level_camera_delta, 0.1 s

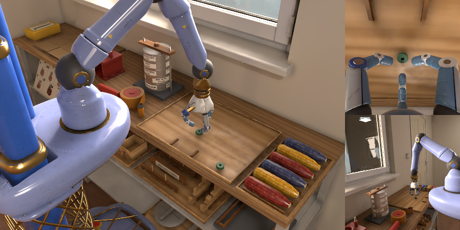R 93 808 1021, 0 100 0, -31 0 95, 43, tips 0 -30 132, 26 15 132, -26 14 132. Base. Camera 1591, -1 59 81, 100 2 0

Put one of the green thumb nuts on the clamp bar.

R499505500500500500501t500500500i500500500m500500500 B500500500
